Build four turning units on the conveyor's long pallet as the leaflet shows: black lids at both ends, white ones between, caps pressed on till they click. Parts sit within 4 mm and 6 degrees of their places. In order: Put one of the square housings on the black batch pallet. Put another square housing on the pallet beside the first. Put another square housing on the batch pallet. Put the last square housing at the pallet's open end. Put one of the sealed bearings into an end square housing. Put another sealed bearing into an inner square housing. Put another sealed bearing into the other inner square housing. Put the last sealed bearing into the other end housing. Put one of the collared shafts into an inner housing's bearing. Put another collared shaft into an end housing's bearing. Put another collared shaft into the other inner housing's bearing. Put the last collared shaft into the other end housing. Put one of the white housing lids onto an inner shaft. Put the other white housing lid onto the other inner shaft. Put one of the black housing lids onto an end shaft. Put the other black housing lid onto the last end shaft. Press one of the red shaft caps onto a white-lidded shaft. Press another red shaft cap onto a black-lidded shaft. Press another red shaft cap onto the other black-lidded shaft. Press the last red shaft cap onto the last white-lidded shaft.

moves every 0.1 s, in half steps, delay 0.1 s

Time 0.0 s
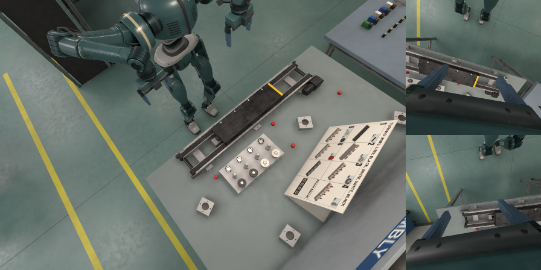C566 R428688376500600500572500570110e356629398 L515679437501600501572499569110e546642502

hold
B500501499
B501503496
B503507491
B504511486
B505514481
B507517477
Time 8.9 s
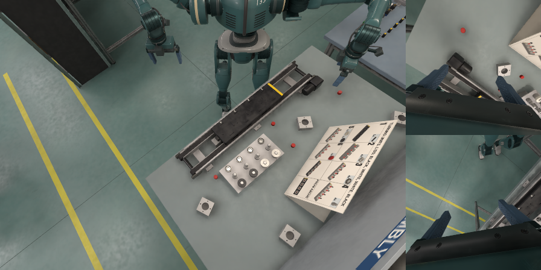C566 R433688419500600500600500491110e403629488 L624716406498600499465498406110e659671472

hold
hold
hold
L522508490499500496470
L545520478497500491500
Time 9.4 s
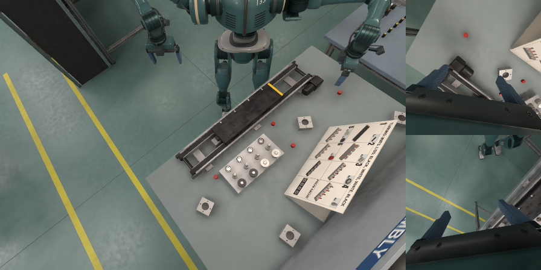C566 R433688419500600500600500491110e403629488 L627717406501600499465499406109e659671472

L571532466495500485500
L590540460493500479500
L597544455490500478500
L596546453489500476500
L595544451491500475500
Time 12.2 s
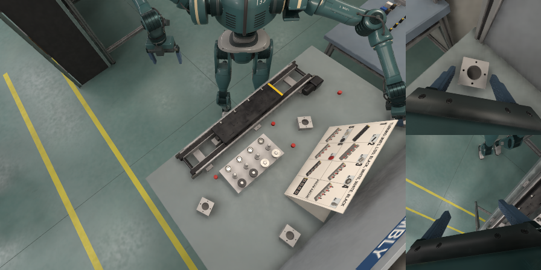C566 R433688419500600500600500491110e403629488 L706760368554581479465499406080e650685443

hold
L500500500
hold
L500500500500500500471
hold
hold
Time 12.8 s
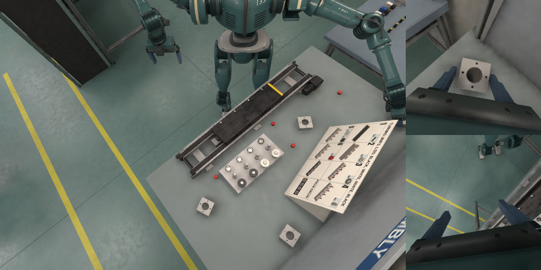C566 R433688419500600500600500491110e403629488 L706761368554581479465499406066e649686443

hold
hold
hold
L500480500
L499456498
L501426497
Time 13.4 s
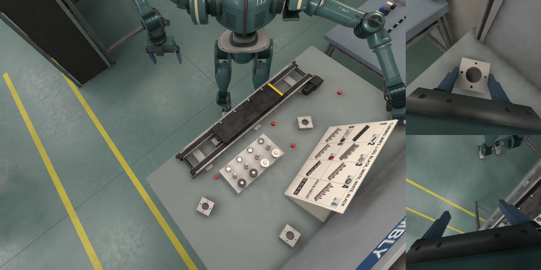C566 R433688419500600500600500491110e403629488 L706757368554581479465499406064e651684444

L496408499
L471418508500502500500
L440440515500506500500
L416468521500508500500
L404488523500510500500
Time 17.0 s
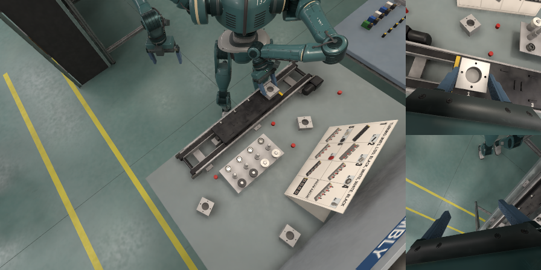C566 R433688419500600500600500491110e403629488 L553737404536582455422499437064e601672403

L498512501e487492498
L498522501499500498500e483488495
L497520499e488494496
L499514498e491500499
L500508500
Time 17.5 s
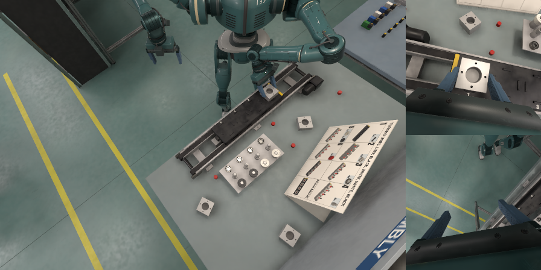C566 R433688419500600500600500491110e403629488 L553741404536581454422500437064e599671403

L500506500
hold
hold
L500502500500498500516
hold
L500502500500500500500
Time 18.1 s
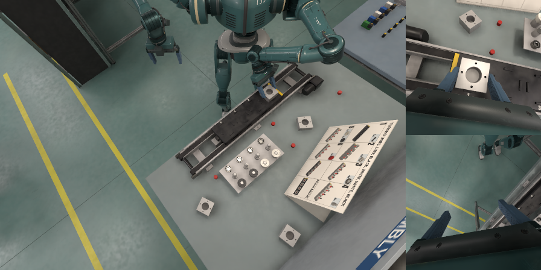C566 R433688419500600500600500491110e403629488 L553742404536581455423499437070e599672403

hold
hold
hold
L500478500
L502456495e511458502
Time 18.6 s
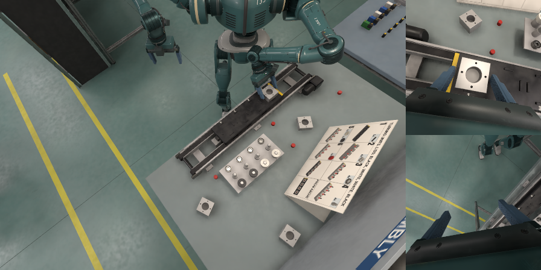C566 R433688419500600500600500491110e403629488 L553740404536581454422499437080e599671403

L517454481506508504500e537434514
L534466469512516509500e583444530
L548492455517522513500e610478546
L554516449522526513500e617512556
L558526443522528513500
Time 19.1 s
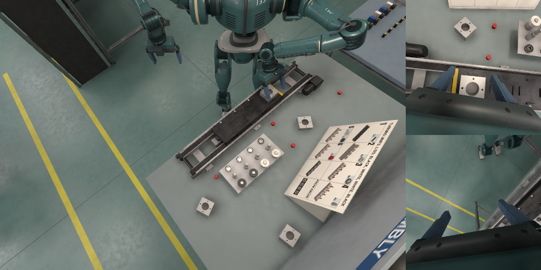C566 R433688419500600500600500491110e403629488 L562735394523589460414500449080e620662412

L560530447522528513500
L560528449523528511500
L561528451524528508500
L564528452524528508500
L564530454524528507500
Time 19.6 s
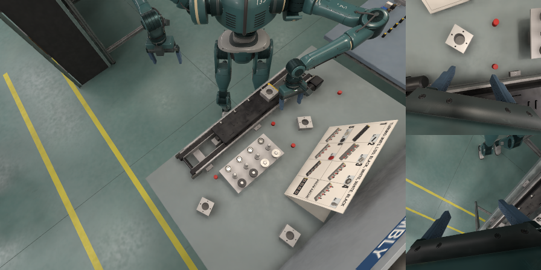C566 R433688419500600500600500491110e403629488 L578743381505597478404499473080e639666426

L564530454525530506500
L563528456525528504500
L556530461520524503500
L544532468515520501500
L526532478511514500500
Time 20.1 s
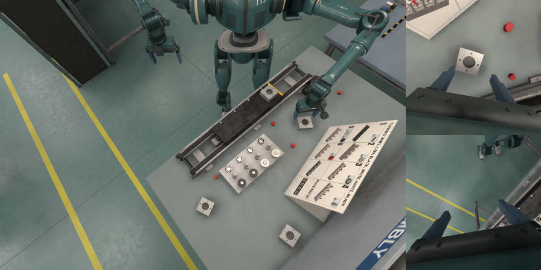C566 R433688419500600500600500491110e403629488 L594751370499600498400499495080e639670426

L511526490e487504488
L503516497
hold
hold
hold
hold
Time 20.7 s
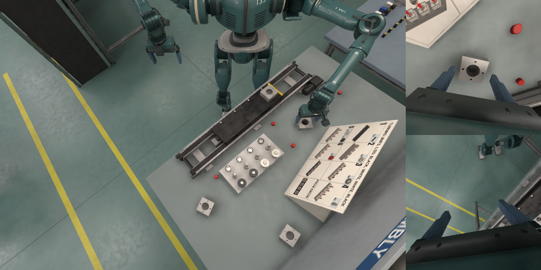C566 R433688419500600500600500491110e403629488 L595755368499600500400499498080e637671424

L501518502
L503536501
L503540501
L500530500
L500516500
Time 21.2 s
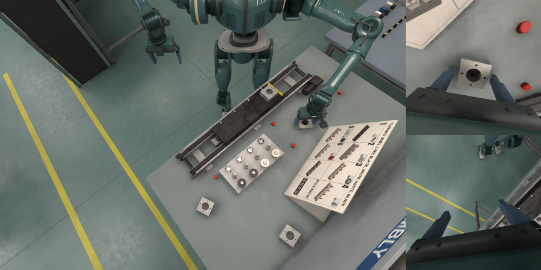C566 R433688419500600500600500491110e403629488 L595762369499600500400499498080e636674423

L500506500
hold
hold
L500500500500500500471
hold
hold
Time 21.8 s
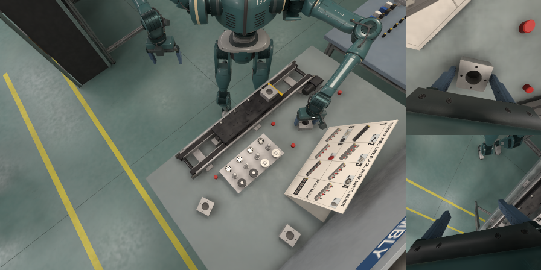C566 R433688419500600500600500491110e403629488 L595763369499600500400499498069e636674423

hold
hold
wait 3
L502480499
L502456499
L500426500
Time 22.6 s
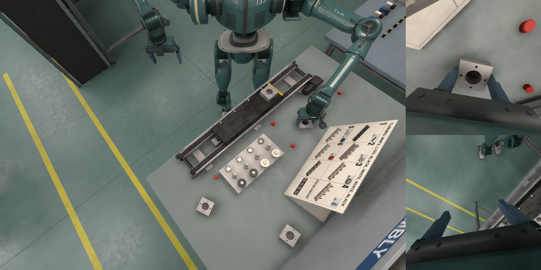C566 R433688419500600500600500491110e403629488 L596760368499600500400499497064e637673424

L498406501
L492396501500498500500
L482398504502496499500
L456420514502486499500e492464496
L428448525500476500500e482470485
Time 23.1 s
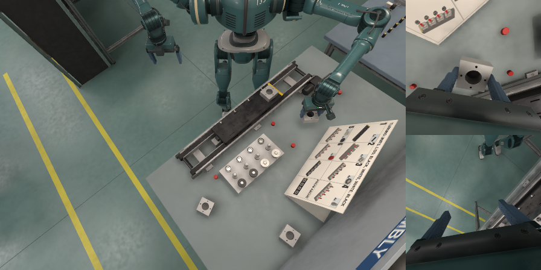C566 R433688419500600500600500491110e403629488 L593736369499600500400499495064e639664426

L410476534500468500500e472478476
L400492535500466500500
L399500534500464500500
L400500529500464500500
L399496532500464500500
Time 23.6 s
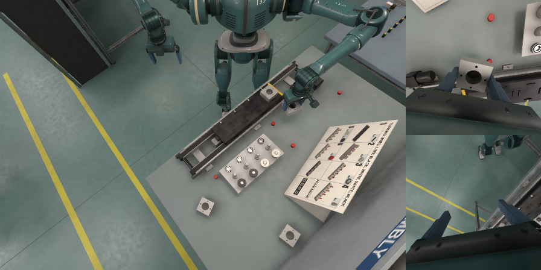C566 R433688419500600500600500491110e403629488 L568731378500600499406499465064e628660417

L396494535500466500500
L398500536501468502500
L404508534501470502500e428494464
L422520526500480500500e434500470
L441530519500488500500e445508477
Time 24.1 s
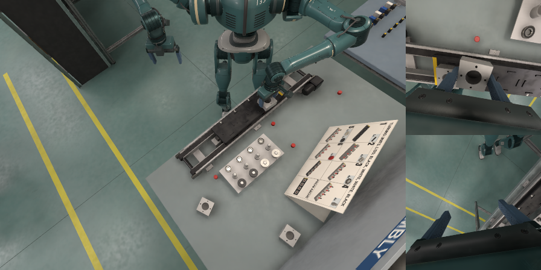C566 R433688419500600500600500491110e403629488 L542732387500600499420499440064e610658407

L460530512
L477522506
L489512504
hold
hold
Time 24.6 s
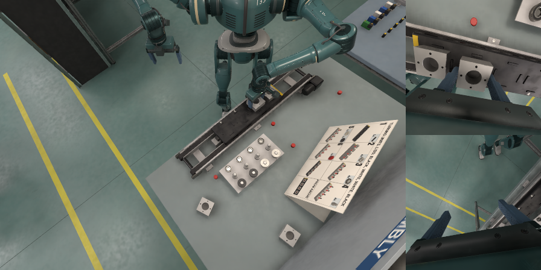C566 R433688419500600500600500491110e403629488 L534739389500600499422499437064e604661405

hold
hold
L500510500
L498520501
L498520501
L500512500
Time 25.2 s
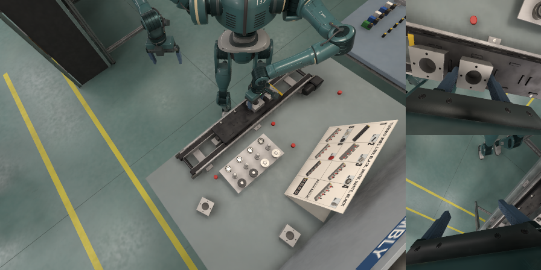C566 R433688419500600500600500491110e403629488 L534742390500600499422499437064e603663404

L500508500
L500504500
hold
hold
L500504500500500500516
hold
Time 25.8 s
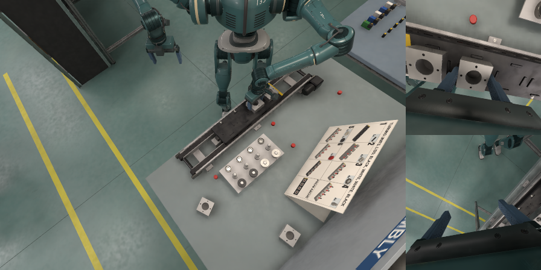C566 R433688419500600500600500491110e403629488 L534743389499600499422499437064e603663404

hold
hold
hold
hold
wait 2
L500484500
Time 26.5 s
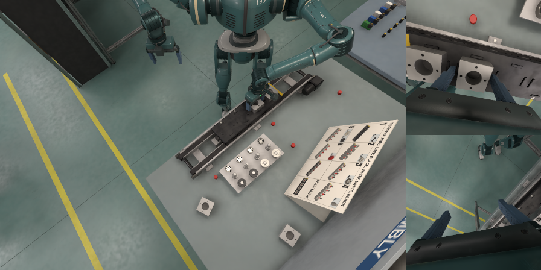C566 R433688419500600500600500491110e403629488 L534743389499600499422499437080e603663404

L498464501
L498440501
L501424502
L502422499
L503434497
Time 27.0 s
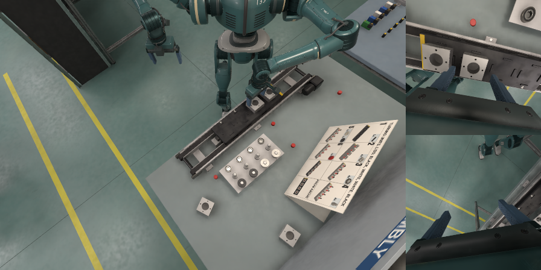C566 R433688419500600500600500491110e403629488 L534728390499600499422499437080e605656406

L501452497
L499470498
L499486498
hold
L500500500
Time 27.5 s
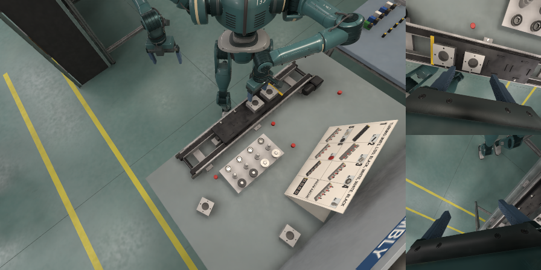C566 R433688419500600500600500491110e403629488 L534720389499600499422499437080e606653407

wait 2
B501498500
B504495500
B507492500
B511490501
B514487501
B516483501
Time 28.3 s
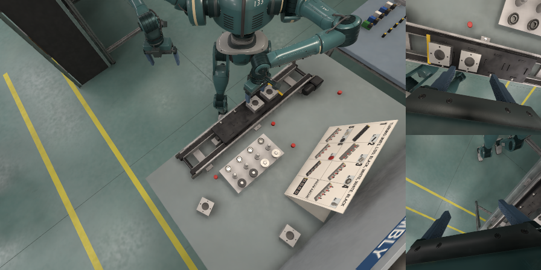C566 R429688416500600500600500491110e398629484 L530720386499600499422499437080e601653403

B518480500
B521477501
B524475501
B526473501
B529470501
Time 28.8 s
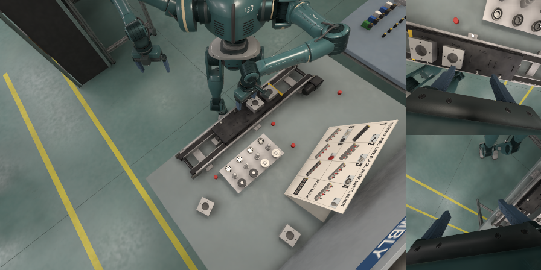C566 R417688406500600500600500491110e385629473 L518720376499600499423499437080e588653393

B530468501
B532466501
B533465502
B535463502
B536463501
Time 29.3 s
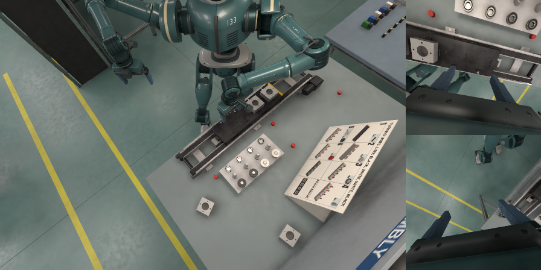C566 R398688390500600500600500492110e365629457 L499720361499600499423499436080e569653378

B537462501
B538461502
B537460502
B538460502
B538460501
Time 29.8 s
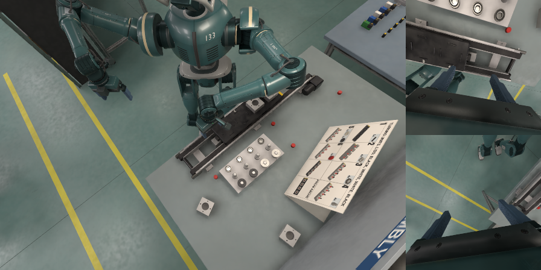C566 R376688371500600500600500493110e343629438 L477720343499600499423499436080e546653360

B538460501
B537461501
B536462502
B535463502
B534465502
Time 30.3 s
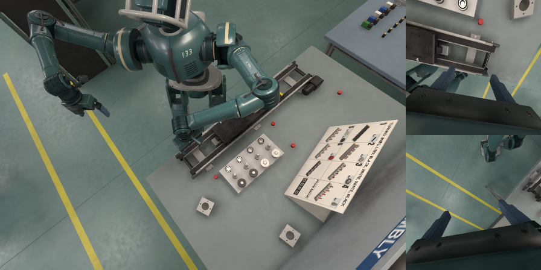C566 R355688354500600500600500493110e324629423 L457720326499600499424499435080e528653346

B533466501
B531467501
B529469501
B527472501
B525474501
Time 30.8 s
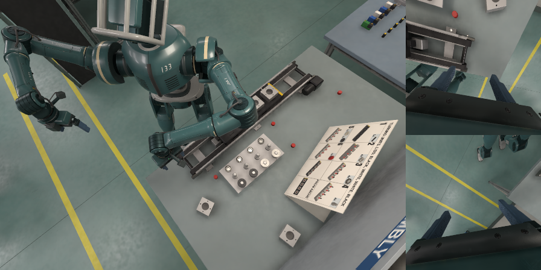C566 R335688337500600500600500494110e302629404 L436720309499600499424499435080e507653328

B523476501
B520479501
B517483501
B514485501
B511488500
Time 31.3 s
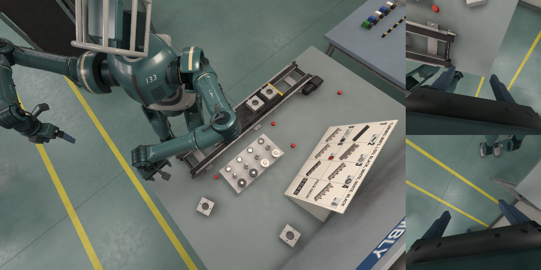C566 R323688326500600500600500494110e291629394 L425720299499600499424499435080e496653318

B508491500
B506494500
hold
hold
hold
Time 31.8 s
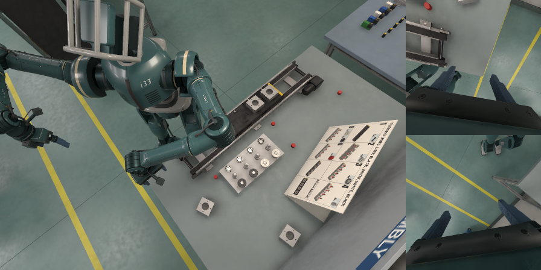C566 R319688323500600500600500494110e288629391 L421720296499600499424499435080e493653316

hold
hold
hold
E512500
E535500
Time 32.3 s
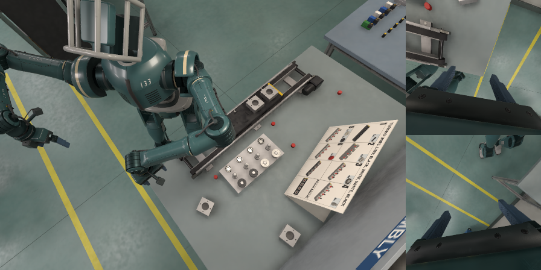C566 R319688323500600500600500494110e288629391 L421720296499600499424499435080e493653316

E568500
E600500
E628500
E645500
E653500
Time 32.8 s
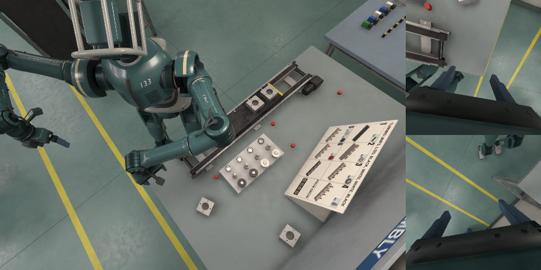C566 R319688323500600500600500494110e288629391 L421720296499600499424499435080e493653316

E648501
E632501
E606500
E571500
hold
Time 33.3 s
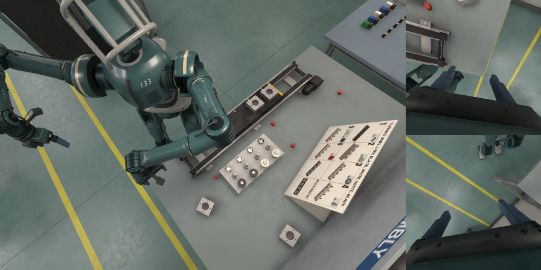C566 R319688323500600500600500494110e288629391 L421720296499600499424499435080e493653316

hold
hold
hold
hold
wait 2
L520504493498500497500
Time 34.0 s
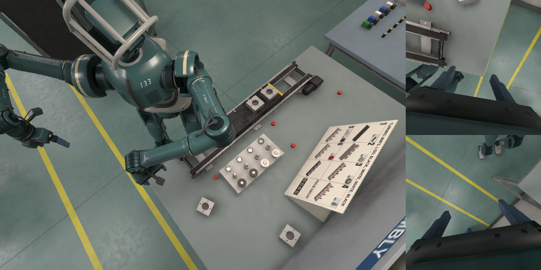C566 R319688323500600500600500494110e288629391 L421720296499600499424499435080e493653316

L544510485495498494500
L571518475491496491500
L590524467487496489500
L596526462486496488500
L596524462488496487500
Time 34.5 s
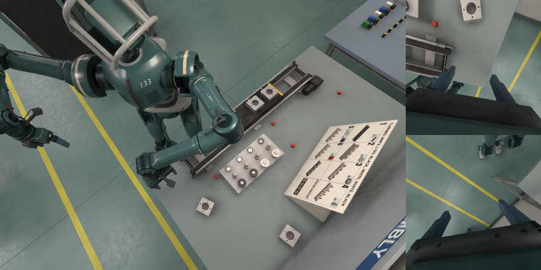C566 R320688323500600500600500494110e288629391 L437724290506599491426499433080e504654321

L598522461488496487500
L602522460488496487500e547506530
L603524462486496488500e542506531
L602524460485496486500e540506530
L602522460487496485500
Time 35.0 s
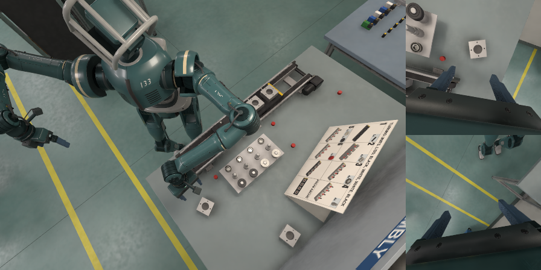C566 R320688323500600500600500494110e288629391 L464731279518596481428499430080e516657329

L603522457487496485500
L599522460488496487500
L601522458486496488500
L603522457487494485500
L603522457487494485500e516512515
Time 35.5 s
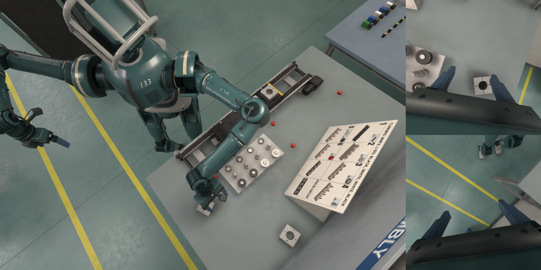C566 R319688323500600500600500494110e288629391 L492737268531590470431500428080e524662335

L600524457487496485500e515520514
L598526458488496487500e514528512
L598526458488496487500
L600522457487496485500
L602520460487496485500
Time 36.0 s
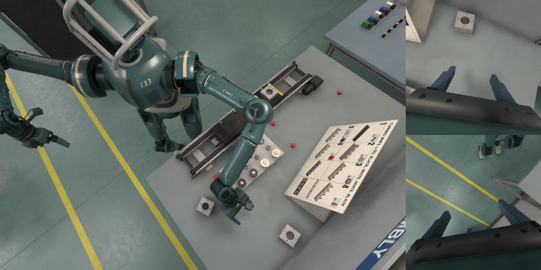C566 R320688323500600500600500494110e288629391 L519744256543582462434500425080e526668337

L603518462488496487500
L600520461488496487500
L592522463488496487500
L578528468490498490500e482524479
L560530474
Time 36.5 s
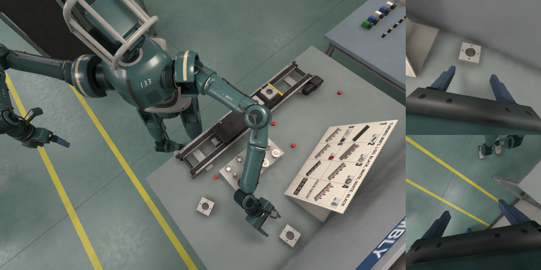C566 R320688323500600500600500494110e288629391 L545749246555571456437500422080e524674334

L541526482
L526518488499500498500
L511508492
L502502496
hold
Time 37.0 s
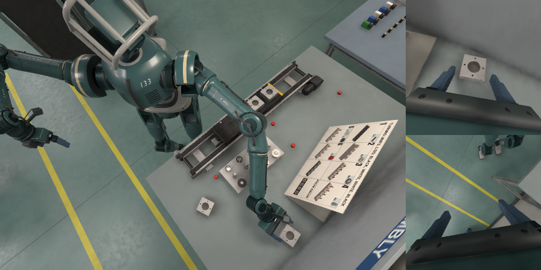C566 R320688323500600500600500494110e288629391 L554754242556570455437500422080e521678332

hold
L500500500
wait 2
L514516492498498501500
L529530482
L527534480501498502500
L521526485
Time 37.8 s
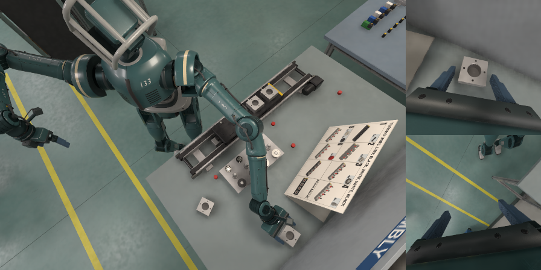C566 R320688323500600500600500494110e288629391 L558759239556570455438500422080e516684328

L511514492
L503504498499500498500
hold
hold
hold
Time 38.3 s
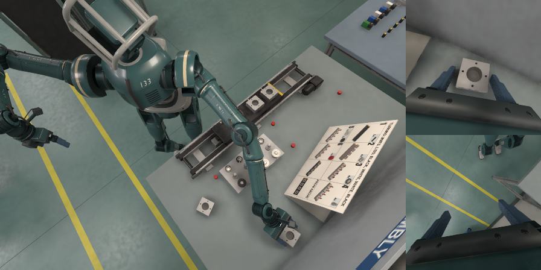C566 R319688323500600500600500494110e288629391 L560761238556570455438500421080e514686327

hold
L500498500500500500471
hold
hold
hold
hold
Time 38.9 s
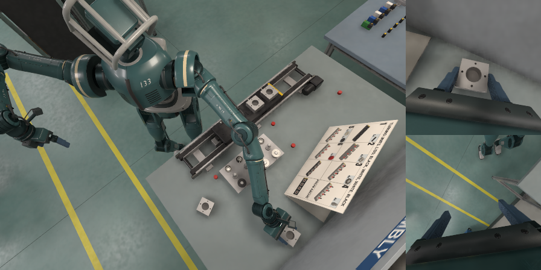C566 R319688323500600500600500494110e288629391 L560761238556570455438500421064e514686327

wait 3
L502482499
L502458499
L500428500
L498406501
L498394501
